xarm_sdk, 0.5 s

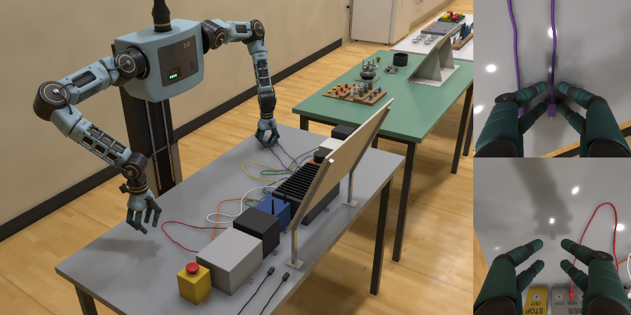R 301 -422 121, 0 0 -100, -1 100 0, 25, tips 18 -21 131, 19 21 131, -19 21 131, -19 -21 131. L 206 418 16, 0 0 -100, -55 -84 0, 15, tips 19 16 131, 19 -16 130, -19 -16 130, -19 15 130. Base. Camera 1325 -1191 1051, -55 68 -49, 79 61 -6
right.set_servo_cartesian([301.4, -421.9, 121.4, -180.0, 0.1, -179.6])
right.set_gripper_position(192)
right.move_thumb(18.4, -20.7, 130.9)
right.move_index(18.6, 20.7, 130.6)
right.move_middle(-18.6, 20.8, 131.0)
right.move_ring(-18.6, -20.6, 130.9)
left.set_servo_cartesian([206.1, 417.5, 16.3, 179.8, 0.1, -33.3])
left.set_gripper_position(115)
left.move_thumb(18.7, 15.8, 130.6)
left.move_index(18.6, -15.6, 130.1)
left.move_middle(-18.6, -15.6, 130.1)
left.move_ring(-18.6, 15.1, 130.4)
base.move(0.0, 0.0, 0.0)

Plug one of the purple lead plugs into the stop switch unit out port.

right.set_servo_cartesian([301.3, -422.7, 121.0, -180.1, 0.0, -179.6])
right.set_gripper_position(191)
right.move_index(18.6, 20.0, 130.6)
right.move_middle(-18.6, 20.3, 131.2)
right.move_ring(-18.6, -20.3, 130.9)
left.set_servo_cartesian([205.8, 417.1, 13.8, 180.1, 0.1, -33.3])
left.set_gripper_position(4)
left.move_thumb(18.7, 6.7, 131.4)
left.move_index(18.6, -8.3, 131.0)
left.move_middle(-18.6, -15.3, 131.2)
left.move_ring(-18.6, 13.1, 130.3)
base.move(0.1, 0.0, 0.0)
